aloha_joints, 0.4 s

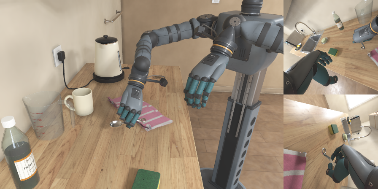R joints 76 35 -85 81 61 -44 -11, 596 -104 53, 36 -23 -90, 54 84 0, 2, tips 18 34 106, 18 58 108, 6 44 67, -10 41 60, -22 41 54. L joints 98 41 -81 112 -115 88 -111, 480 99 202, 0 1 -100, -100 0 0, 51, tips 15 -14 125, 21 -80 125, 4 -80 125, -13 -80 122, -28 -82 109. Torso joints 786. Camera 982 429 519, -58 -67 -47, -76 65 1
[1.704, 0.708, -1.417, 1.947, -2.000, 1.539, -1.933, 0.53, 0.015, -0.014, 0.125, 0.021, -0.080, 0.125, 0.004, -0.080, 0.125, -0.013, -0.080, 0.122, -0.028, -0.082, 0.109, 1.329, 0.611, -1.486, 1.420, 1.058, -0.775, -0.190, 0.02, 0.018, 0.034, 0.106, 0.018, 0.058, 0.108, 0.006, 0.044, 0.067, -0.010, 0.041, 0.060, -0.022, 0.041, 0.054, 0.786]

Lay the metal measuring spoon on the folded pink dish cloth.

[1.703, 0.707, -1.417, 1.945, -2.001, 1.539, -1.934, 0.53, 0.015, -0.014, 0.125, 0.020, -0.080, 0.124, 0.004, -0.080, 0.125, -0.013, -0.080, 0.122, -0.028, -0.082, 0.110, 1.272, 0.759, -1.462, 1.814, 0.710, -1.059, 0.363, 0.00, 0.018, 0.037, 0.105, 0.019, 0.054, 0.106, 0.006, 0.044, 0.065, -0.010, 0.042, 0.058, -0.021, 0.041, 0.052, 0.786]
